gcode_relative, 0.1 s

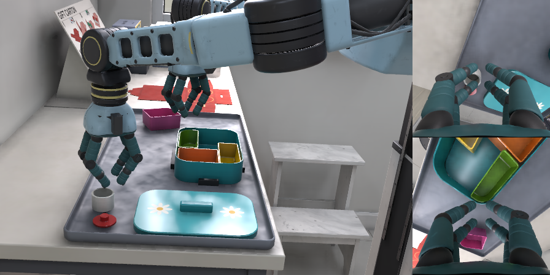R 437 -119 97, 1 1 -100, 81 59 1, 16, tips 19 -16 131, 19 16 131, -19 16 131, -19 -15 131. L 566 157 57, 0 0 -100, -91 -42 0, 12, tips 19 15 131, 19 -14 131, -19 -14 131, -19 14 131. Base. Camera 447 908 422, -6 -93 -36, -100 4 6

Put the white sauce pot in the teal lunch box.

T1 G91 G1 X2.1 Y-5.5 Z-0.4 A-0.5 B-0.3 C3.7 S16.2
T2 G91 G1 X0.1 Y0.0 Z-1.3 A0.0 B0.0 C0.0 S12.2
